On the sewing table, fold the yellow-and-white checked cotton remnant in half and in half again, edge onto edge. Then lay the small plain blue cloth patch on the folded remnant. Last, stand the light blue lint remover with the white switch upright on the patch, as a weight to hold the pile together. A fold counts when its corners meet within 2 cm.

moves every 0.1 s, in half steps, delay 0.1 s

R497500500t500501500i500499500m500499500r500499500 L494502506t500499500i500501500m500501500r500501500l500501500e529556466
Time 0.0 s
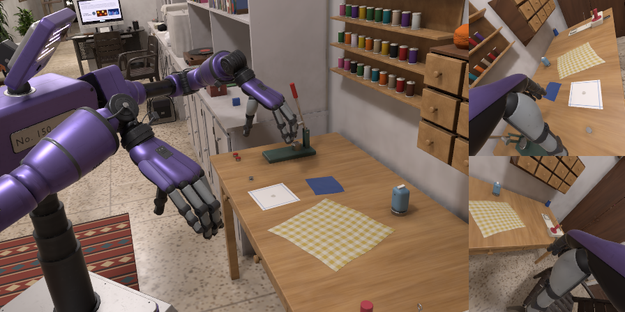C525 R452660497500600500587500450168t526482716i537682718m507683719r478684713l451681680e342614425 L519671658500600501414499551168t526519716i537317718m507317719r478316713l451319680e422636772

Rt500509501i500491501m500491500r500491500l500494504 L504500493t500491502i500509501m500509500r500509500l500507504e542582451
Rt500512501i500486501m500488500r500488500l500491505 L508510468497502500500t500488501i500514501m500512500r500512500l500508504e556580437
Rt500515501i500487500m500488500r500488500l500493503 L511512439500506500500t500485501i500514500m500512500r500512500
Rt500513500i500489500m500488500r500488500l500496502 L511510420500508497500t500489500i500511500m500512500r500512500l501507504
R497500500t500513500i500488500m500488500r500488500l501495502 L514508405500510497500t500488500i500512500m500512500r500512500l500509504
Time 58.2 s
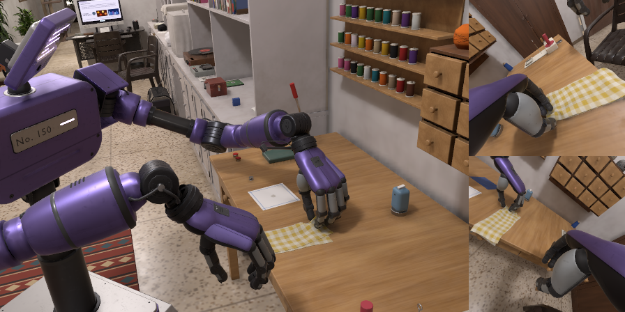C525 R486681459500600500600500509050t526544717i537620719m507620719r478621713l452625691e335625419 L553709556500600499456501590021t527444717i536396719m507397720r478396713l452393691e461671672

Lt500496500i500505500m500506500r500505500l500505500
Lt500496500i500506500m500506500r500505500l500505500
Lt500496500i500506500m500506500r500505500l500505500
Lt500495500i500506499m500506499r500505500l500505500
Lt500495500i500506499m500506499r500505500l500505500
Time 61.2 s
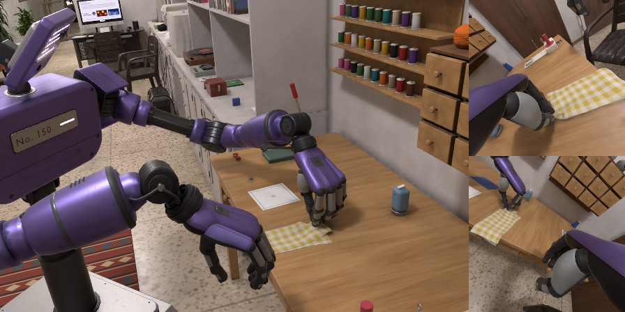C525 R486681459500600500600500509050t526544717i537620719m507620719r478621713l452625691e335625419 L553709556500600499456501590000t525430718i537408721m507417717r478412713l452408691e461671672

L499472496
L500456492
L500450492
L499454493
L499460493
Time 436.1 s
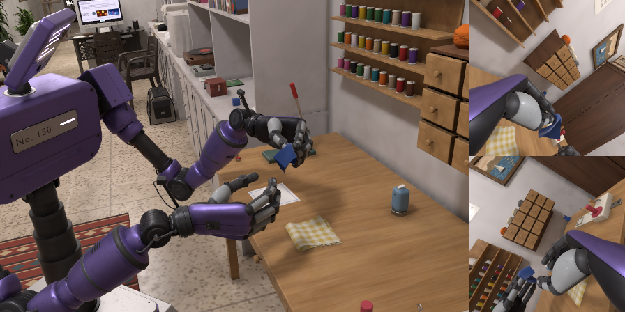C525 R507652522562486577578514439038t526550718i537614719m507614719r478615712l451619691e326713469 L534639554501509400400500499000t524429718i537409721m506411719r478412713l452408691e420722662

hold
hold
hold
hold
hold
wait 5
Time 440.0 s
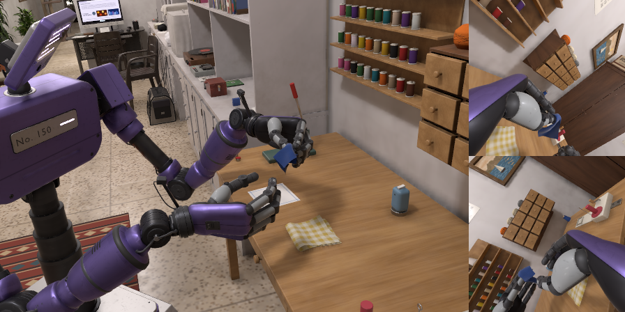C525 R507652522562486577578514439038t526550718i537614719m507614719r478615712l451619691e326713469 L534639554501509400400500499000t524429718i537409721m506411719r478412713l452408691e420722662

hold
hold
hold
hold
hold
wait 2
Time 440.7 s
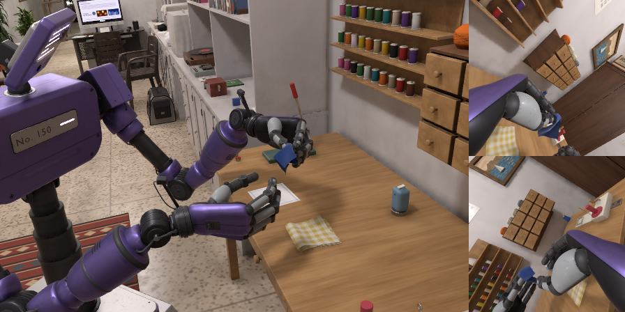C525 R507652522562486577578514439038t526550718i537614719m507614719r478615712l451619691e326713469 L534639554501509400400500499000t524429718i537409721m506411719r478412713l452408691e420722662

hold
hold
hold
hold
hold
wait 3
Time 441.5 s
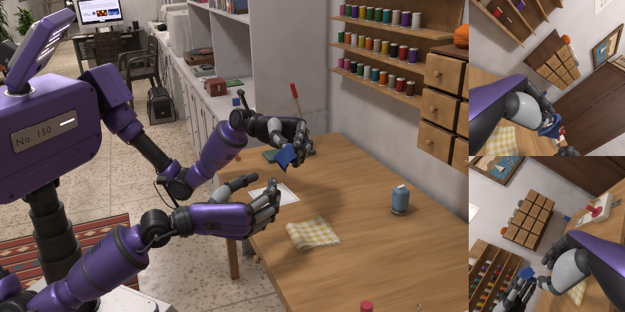C525 R507652522562486577578514439038t526550718i537614719m507614719r478615712l451619691e326713469 L534639554501509400400500499000t524429718i537409721m506411719r478412713l452408691e420722662

hold
hold
hold
hold
hold
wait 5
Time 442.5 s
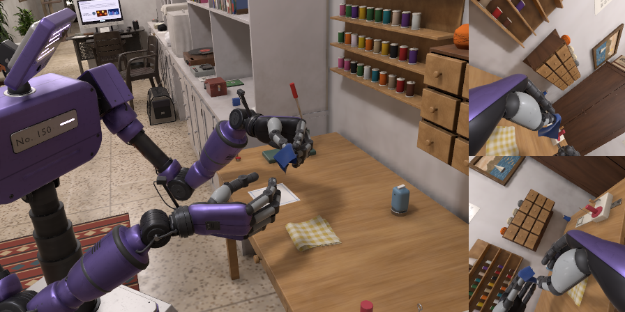C525 R507652522562486577578514439038t526550718i537614719m507614719r478615712l451619691e326713469 L534639554501509400400500499000t524429718i537409721m506411719r478412713l452408691e420722662

hold
hold
hold
hold
hold
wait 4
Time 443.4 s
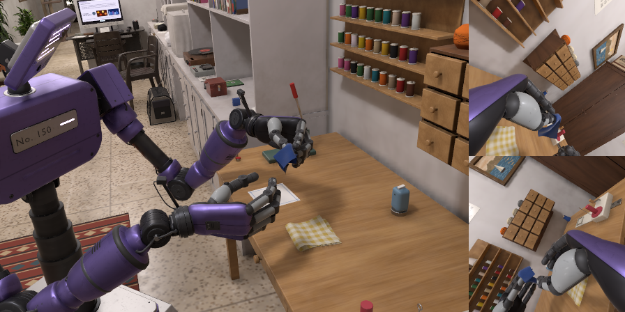C525 R507652522562486577578514439038t526550718i537614719m507614719r478615712l451619691e326713469 L534639554501509400400500499000t524429718i537409721m506411719r478412713l452408691e420722662

hold
hold
hold
hold
hold
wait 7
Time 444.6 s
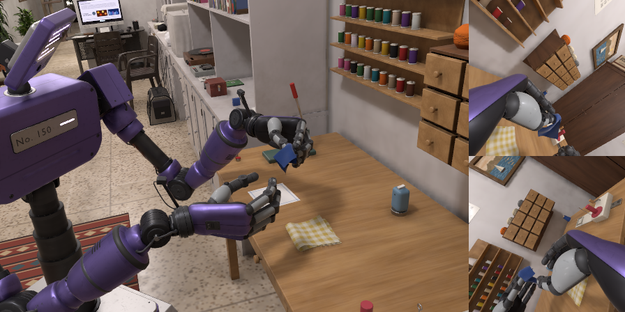C525 R507652522562486577578514439038t526550718i537614719m507614719r478615712l451619691e326713469 L534639554501509400400500499000t524429718i537409721m506411719r478412713l452408691e420722662

hold
hold
hold
hold
hold
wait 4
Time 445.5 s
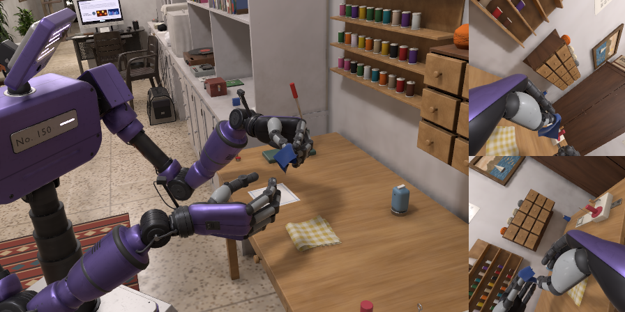C525 R507652522562486577578514439038t526550718i537614719m507614719r478615712l451619691e326713469 L534639554501509400400500499000t524429718i537409721m506411719r478412713l452408691e420722662

hold
hold
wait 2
R504506510504500496500
R510514519510498493500
R517524529514496492500
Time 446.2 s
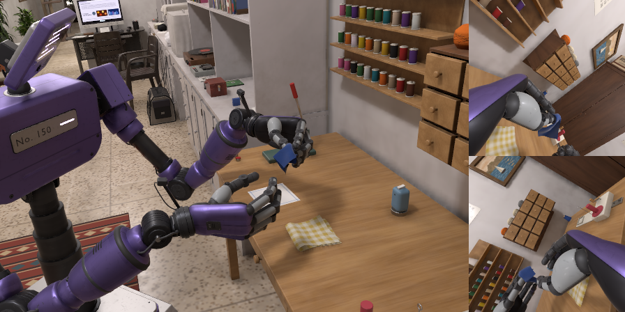C525 R507652524562484577579513440038t526550718i537614719m507614719r478615712l451619691e327714469 L534639554501509400400500499000t524429718i537409721m506411719r478412713l452408691e420722662

R521528530517498489500
R524532533519498488500
R524530533520500489500
R524524533517500492500 L497500500
R524518536514500495500
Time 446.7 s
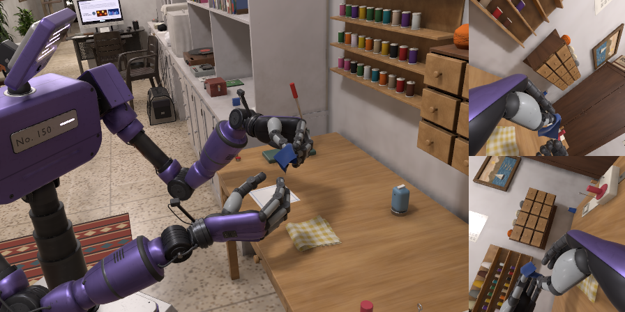C525 R514658532555464575583513445038t526550718i537614719m507614719r478615712l451619691e330714475 L534639554501509400400500499000t524429718i537409721m506411719r478412713l452408691e420722662

R524502536509500497500
R525492537504502501500
R524484536
R521482536
R518484530
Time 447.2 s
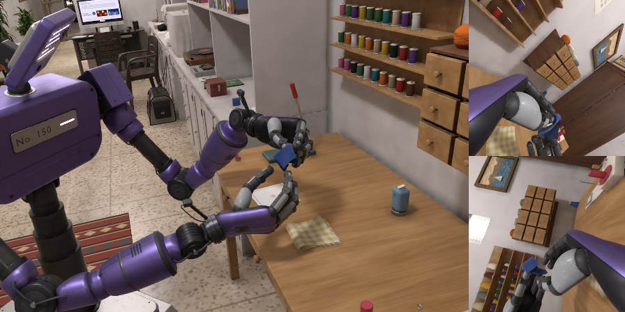C525 R521656541553457573584513447038t526550718i537614719m507614719r478615712l451619691e337711483 L534639554501509400400500499000t524429718i537409721m506411719r478412713l452408691e420722662

R515486524
R511488520
R507492516
hold
hold
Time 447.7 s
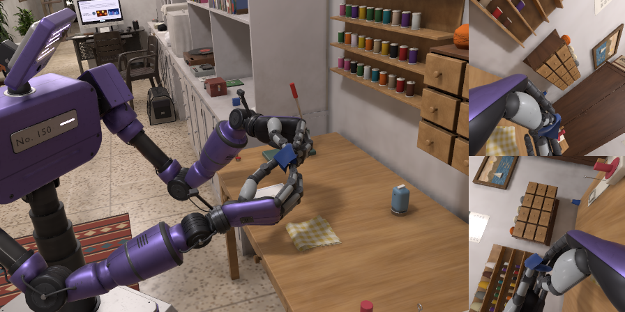C525 R525654546554458573583514446038t526550718i537614719m507614719r478615712l451619691e342710490 L534639554501509400400500499000t524429718i537409721m506411719r478412713l452408691e420722662

R496500501500500500500
hold
hold
hold
hold
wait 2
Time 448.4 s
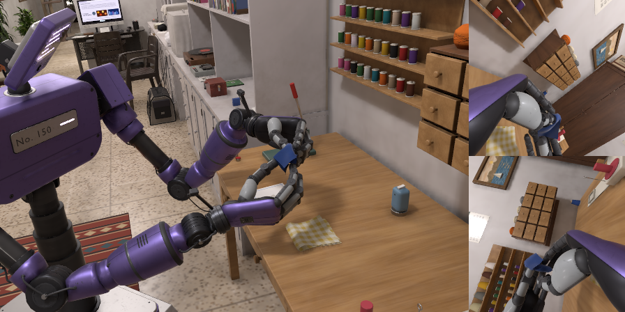C525 R525654546554458573583514446038t526550718i537614719m507614719r478615712l451619691e342710491 L534639554501509400400500499000t524429718i537409721m506411719r478412713l452408691e420722662

hold
hold
hold
hold
hold
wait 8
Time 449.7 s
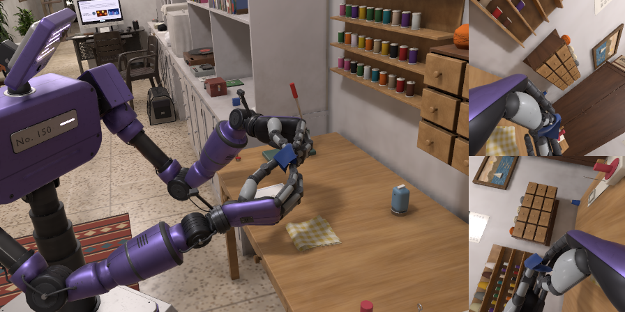C525 R525654546554458573583514446038t526550718i537614719m507614719r478615712l451619691e342710491 L534639554501509400400500499000t524429718i537409721m506411719r478412713l452408691e420722662

hold
hold
hold
hold
hold
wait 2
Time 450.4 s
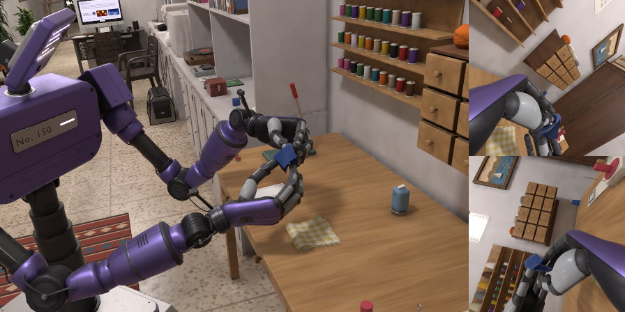C525 R525654546554458573583514446038t526550718i537614719m507614719r478615712l451619691e342710491 L534639554501509400400500499000t524429718i537409721m506411719r478412713l452408691e420722662

hold
hold
hold
hold
hold
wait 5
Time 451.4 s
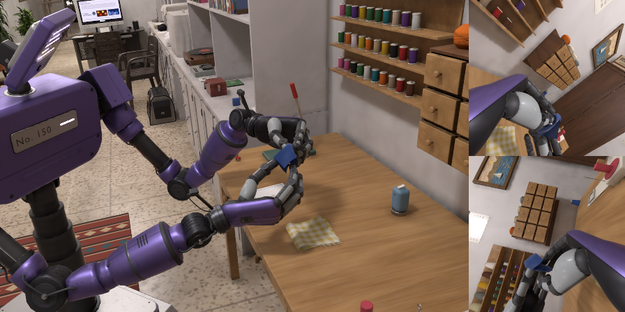C525 R525654546554458573583514446038t526550718i537614719m507614719r478615712l451619691e342710491 L534639554501509400400500499000t524429718i537409721m506411719r478412713l452408691e420722662

hold
hold
hold
hold
hold
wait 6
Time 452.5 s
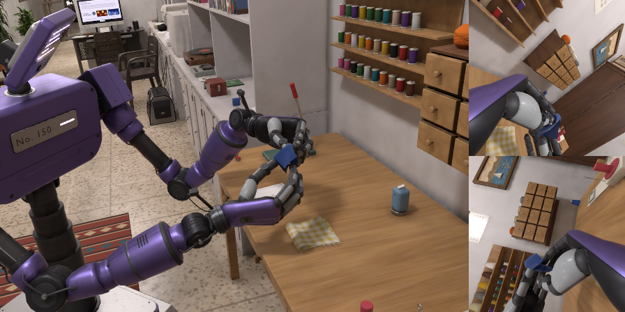C525 R525654546554458573583514446038t526550718i537614719m507614719r478615712l451619691e342710491 L534639554501509400400500499000t524429718i537409721m506411719r478412713l452408691e420722662

hold
hold
hold
hold
hold
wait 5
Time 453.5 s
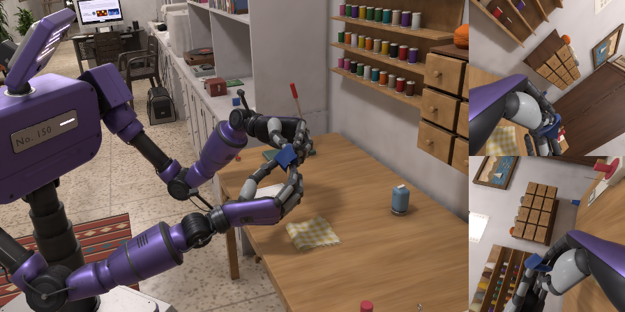C525 R525654546554458573583514446038t526550718i537614719m507614719r478615712l451619691e342710491 L534639554501509400400500499000t524429718i537409721m506411719r478412713l452408691e420722662

hold
hold
hold
hold
hold
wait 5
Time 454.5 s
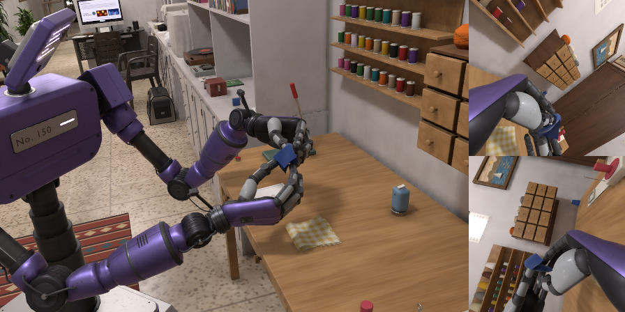C525 R525654546554458573583514446038t526550718i537614719m507614719r478615712l451619691e342710491 L534639554501509400400500499000t524429718i537409721m506411719r478412713l452408691e420722662

hold
hold
hold
hold
hold
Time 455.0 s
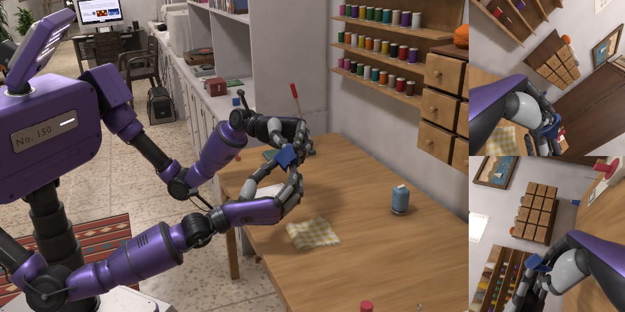C525 R525654546554458573583514446038t526550718i537614719m507614719r478615712l451619691e342710491 L534639554501509400400500499000t524429718i537409721m506411719r478412713l452408691e420722662

hold
hold
hold
hold
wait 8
Rt500504500i500497500m500496500r500497500l500496500
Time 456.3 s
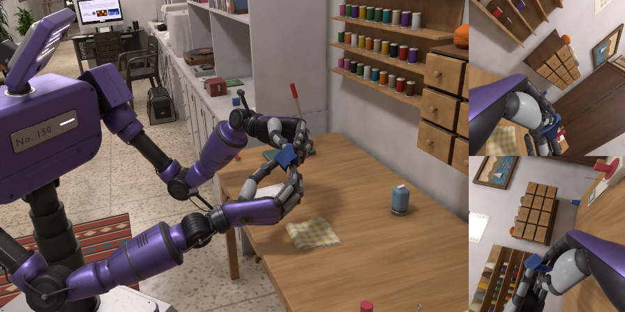C525 R525654546554458573583514446038t526550718i537614719m507614719r478615712l451619691e342710491 L534639554501509400400500499000t524429718i537409721m506411719r478412713l452408691e420722662

Rt500505500i500496500r500496500l500495500
Rm500496500r500496500l500495500
Rt500504500i500496500m500496500r500496500l501495500
Rt500504500i500496500m500496500r500496500l501495500
Rt500504500i500496500m500496500r500496500l500496500
